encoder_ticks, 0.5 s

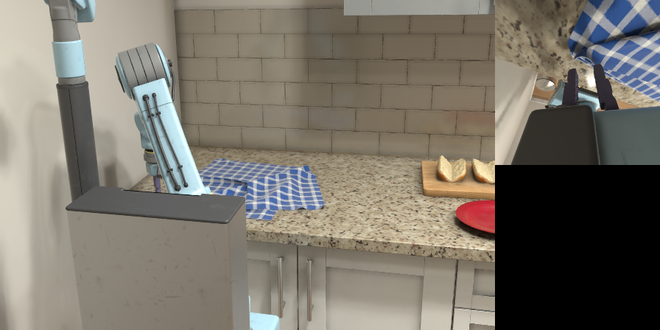R joints -62 24 -34 109 0 60 -38, 427 266 965, 0 -1 -100, 67 -74 1, 22. Torso joints 460. Base. Camera -974 -384 1541, 91 27 -32, 27 -96 -3
1339,2322,1660,3291,2049,2736,1614,22,460,0,0,2048

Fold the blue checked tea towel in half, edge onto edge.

1394,2268,1598,3266,1990,2835,1629,27,460,0,0,2048
